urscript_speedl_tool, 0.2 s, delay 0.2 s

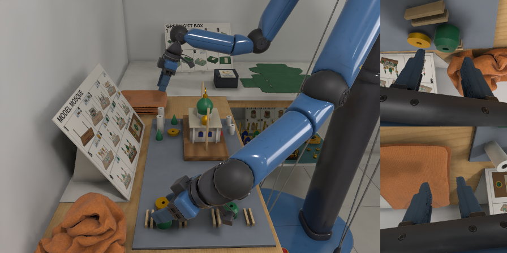R -112 446 1096, -33 94 -7, 21 0 -98, 40. L -49 508 474, -62 71 33, -47 0 -88, 56. Base. Camera 574, 1 51 86, 100 -2 0

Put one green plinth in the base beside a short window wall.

speedl(in_tool([0.000, 0.000, 0.000, 0.00, 0.00, 0.00]), a=5) # right
rq_move(147) # right
speedl(in_tool([0.051, 0.001, 0.050, 0.00, 0.00, 0.00]), a=5) # left
rq_move(102) # left
set_base([0.000, 0.000, 0.00])
